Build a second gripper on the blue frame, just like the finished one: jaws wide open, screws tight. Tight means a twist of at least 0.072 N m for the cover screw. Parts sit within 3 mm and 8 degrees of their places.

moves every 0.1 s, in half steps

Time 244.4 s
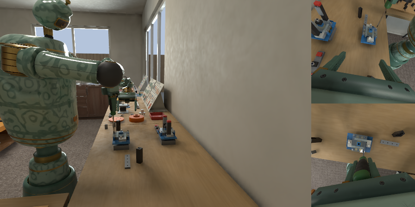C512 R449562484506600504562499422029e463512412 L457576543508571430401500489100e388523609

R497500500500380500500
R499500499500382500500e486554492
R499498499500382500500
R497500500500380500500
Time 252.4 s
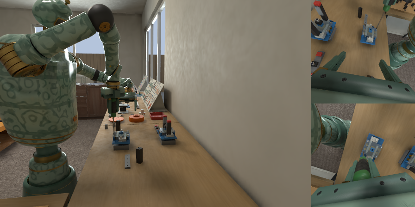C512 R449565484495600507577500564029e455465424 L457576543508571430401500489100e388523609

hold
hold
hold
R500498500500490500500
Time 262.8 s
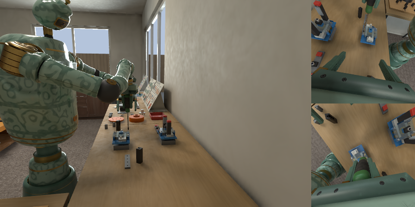C512 R465563502501600509599500489029e458529428 L457576543508571430401500489100e388523609

R497500500500390500500
R499502499500430500500
R499500499500474500500
hold
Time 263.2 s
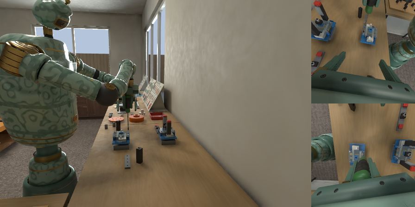C512 R465563502497600508591500541029e455533430 L457576543508571430401500489100e388523609

hold
hold
R499506501
R499512501501510501500
R499508501501548501500
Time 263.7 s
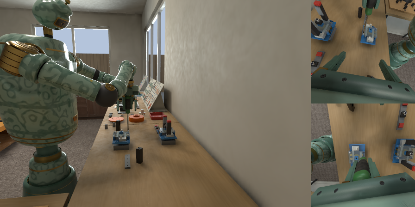C512 R465565502497600509594500534029e455534430 L457576543508571430401500489100e388523609

R501500499501590499500e508488489
R501498499500612500500
R501498499500616500500
R501500499500616500500e516466496
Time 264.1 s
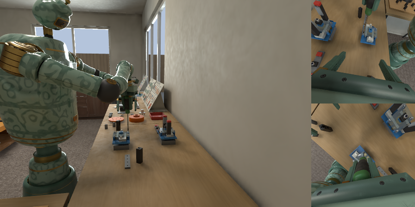C512 R465565502504600508589500455029e458529428 L457576543508571430401500489100e388523609

R500500497500614497500
R500500497499614499500
R501500499500616500500e510458510
R501500499500616500500
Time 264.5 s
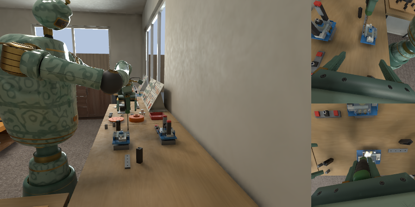C512 R465565502509600502525500403029e460520428 L457576543508571430401500489100e388523609

R500500497500616500500
R500500497500616500500
R499500499499616499500
R499500499499616499500e502462518
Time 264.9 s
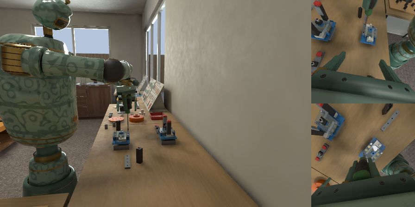C512 R465565502508600494443500418029e462510432 L457576543508571430401500489100e388523609

R497500497500614500500
R497500497501614499500
R496500499500616500500
R496500499500616500500
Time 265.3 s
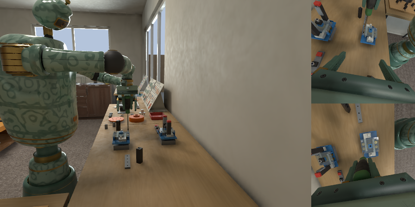C512 R465565501501600491401500489029e462502434 L457576543508571430401500489100e388523609

R496500499500614500500
R499500499500614500500
R497500500500616500500
R497500500500616500500
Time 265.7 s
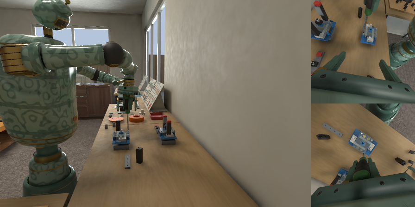C512 R465565501494600493427500568029e461494435 L457576543508571430401500489100e388523609

R497500500500614500500
R497500500500614500500
R497500500500616500500
R499500501500616500500
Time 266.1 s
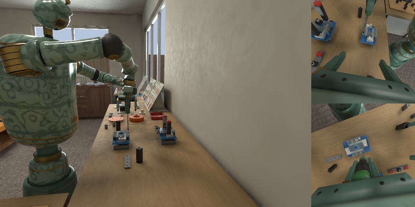C512 R464565501491600500503500600029e461487433 L457576543508571430401500489100e388523609

R500500500500614500500
R500500500500614500500
R500500500500614500500
R500500500500612500500
